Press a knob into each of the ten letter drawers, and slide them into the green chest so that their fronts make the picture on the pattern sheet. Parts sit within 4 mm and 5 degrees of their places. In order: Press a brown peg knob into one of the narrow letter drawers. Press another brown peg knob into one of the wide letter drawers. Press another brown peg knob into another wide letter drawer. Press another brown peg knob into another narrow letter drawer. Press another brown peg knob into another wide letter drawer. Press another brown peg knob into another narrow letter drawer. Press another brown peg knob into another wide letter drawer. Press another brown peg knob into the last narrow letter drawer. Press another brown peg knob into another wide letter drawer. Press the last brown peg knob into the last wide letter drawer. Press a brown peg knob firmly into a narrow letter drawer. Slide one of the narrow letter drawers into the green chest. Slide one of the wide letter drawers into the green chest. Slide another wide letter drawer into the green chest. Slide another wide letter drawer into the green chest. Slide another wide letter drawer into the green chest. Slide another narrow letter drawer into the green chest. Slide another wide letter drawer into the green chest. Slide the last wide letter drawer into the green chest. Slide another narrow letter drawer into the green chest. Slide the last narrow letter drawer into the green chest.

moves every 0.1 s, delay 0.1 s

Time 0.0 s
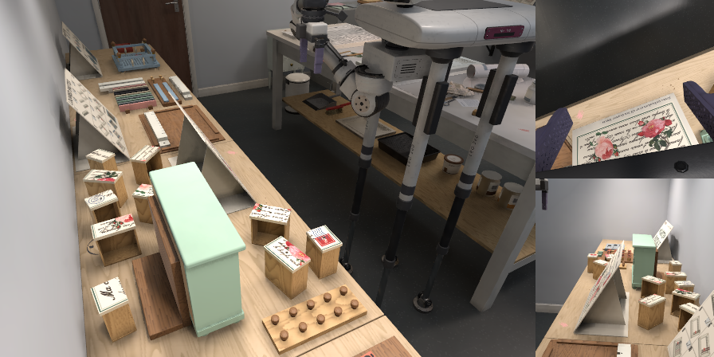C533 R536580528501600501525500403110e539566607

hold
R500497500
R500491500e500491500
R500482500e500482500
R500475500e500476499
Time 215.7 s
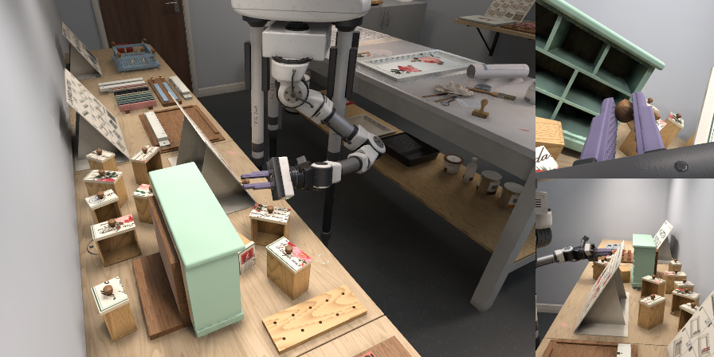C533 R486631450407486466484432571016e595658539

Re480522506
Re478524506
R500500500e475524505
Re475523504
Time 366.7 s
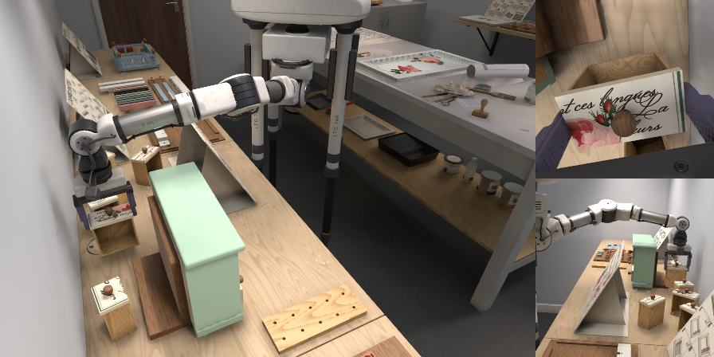C533 R404646430501600499411501454100e485579468

hold
hold
hold
R500498499
R500496499
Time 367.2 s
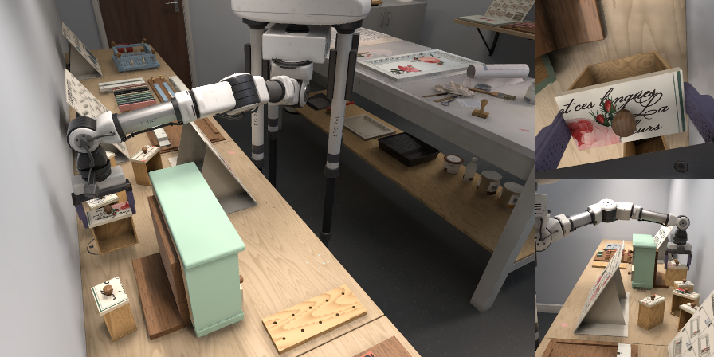C533 R404645430501600499411501454100e485578468

R500493499
R500492500
R500490500
R500488500
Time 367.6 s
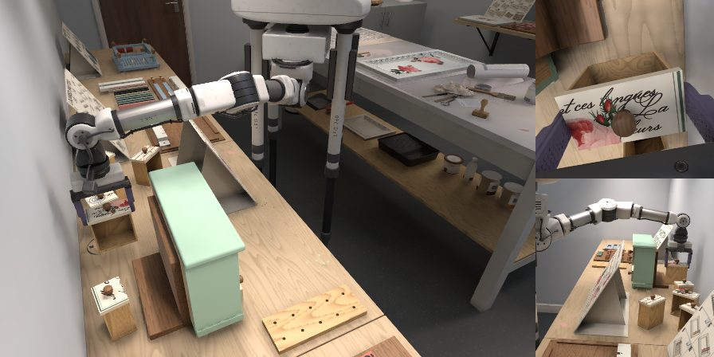C533 R404643429501600499411501454100e485578469

R500488499
R501490499
hold
hold
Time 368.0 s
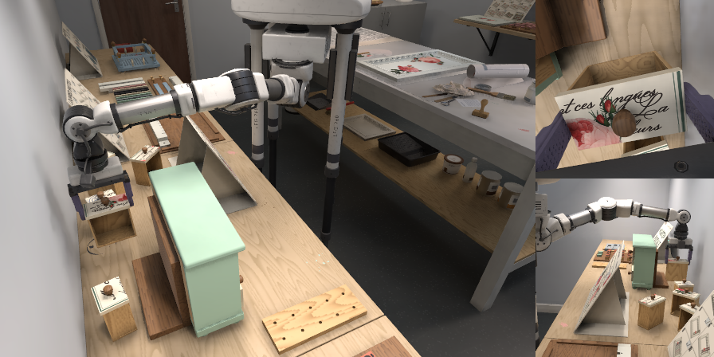C533 R404639429501600499411501454100e485576469

R500500500
hold
R500499500
R500497501
R501493501500501501500
R502488500500502502500
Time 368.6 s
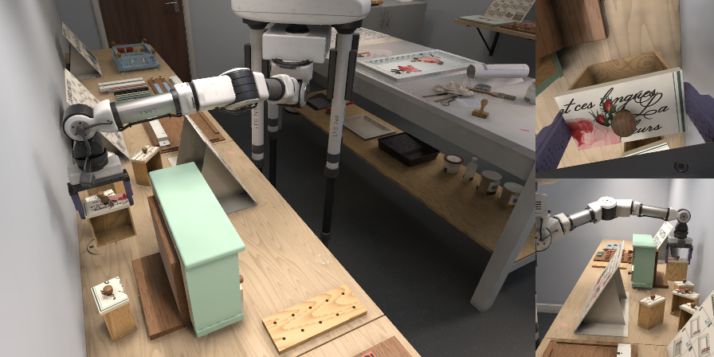C533 R404638429501600499411501454100e485576469

R502483498499503504500
R502480496499504506500
R502478495499506507500
R504477495499507509500e523496493
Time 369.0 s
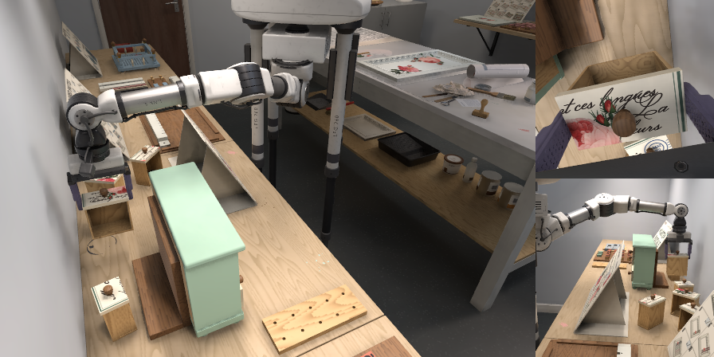C533 R405631428495600498409494459100e489572469

R505476495499508511500e530500489
R509474494498510513500e537502487
R510472494498511514500e539504488
R511472494497512515500e539507489
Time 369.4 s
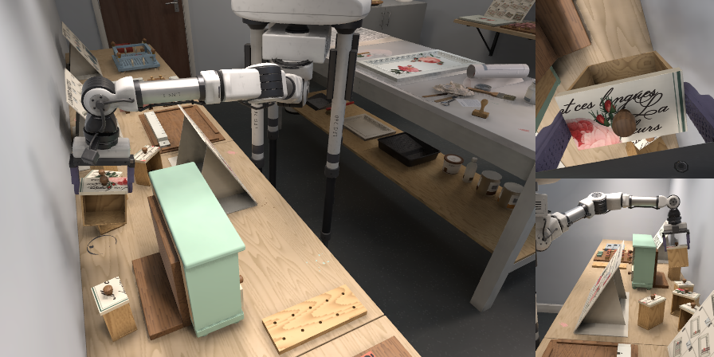C533 R407620426478598497407479471100e500571465

R511472493497512515500
R513472495496512515500
R516469498495511515500
R522467500493511514500
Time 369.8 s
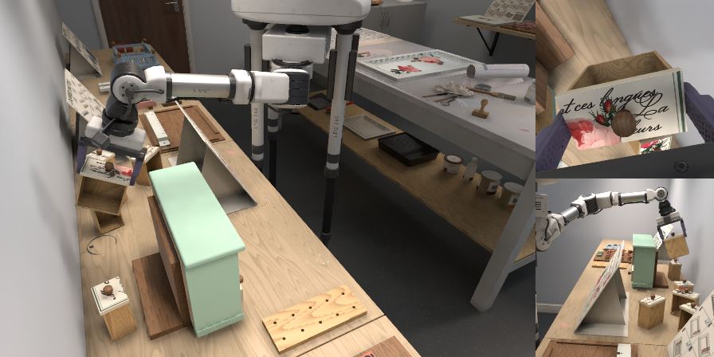C533 R411610424460592498409460486100e516573461

R527466501492511513500
R532467503491511513500
R536469506490511512500
R540472509488510511500
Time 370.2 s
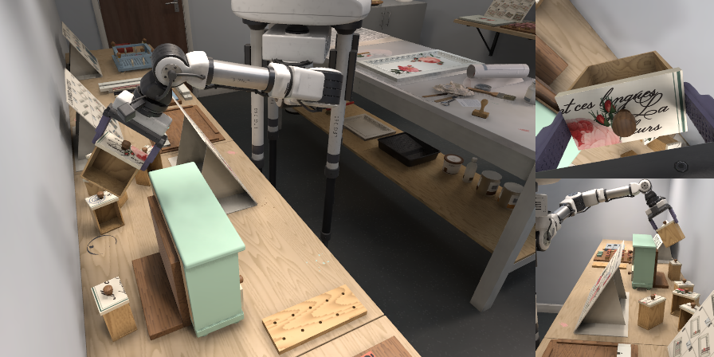C533 R424595425441580495419441508100e535572462

R542476511486509510500
R546481513485508509500e557515516
R549486514484507508500
R548492515484506507500
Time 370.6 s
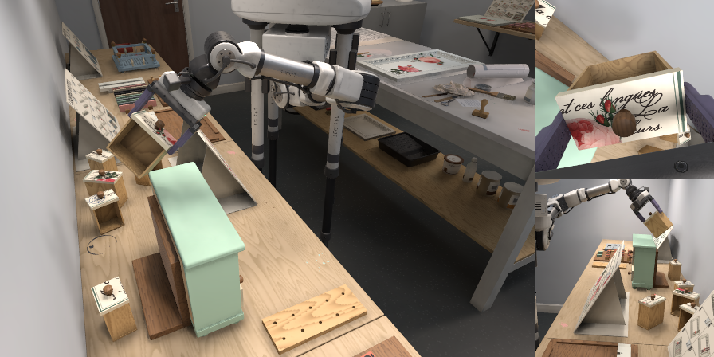C533 R442585429429569487431435530100e559576467

R546497516484506506500e553520529
R545502517483506505500
R546506518483506505500
R546513519483506505500
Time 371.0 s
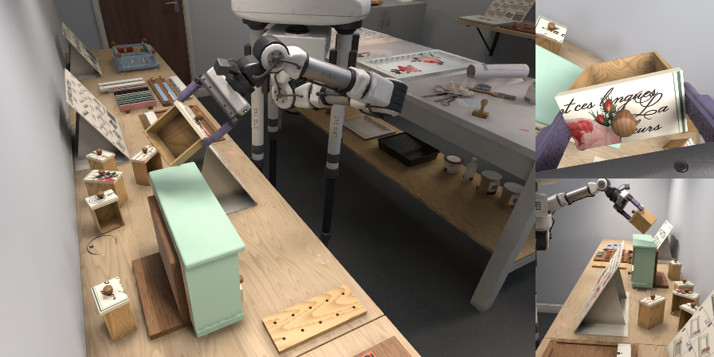C533 R459584435423560479439438549100e581585478

R545519519483506505500
R542526517482506505500
R538530514482506504500
R533536513483506504500
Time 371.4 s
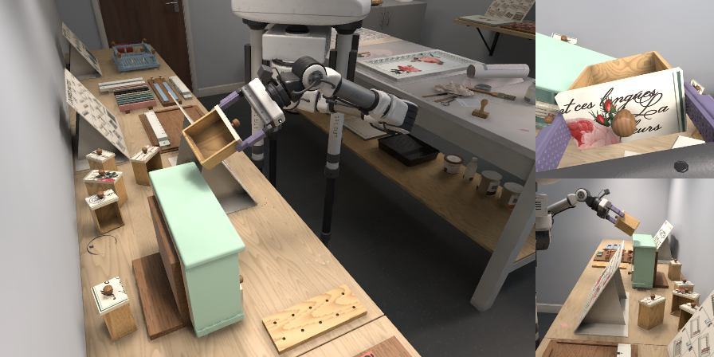C533 R479593443416546471449451571100e598605494

R528539512483506503500
R522544511483506503500
R515547509483505502500
R507547506483505502500
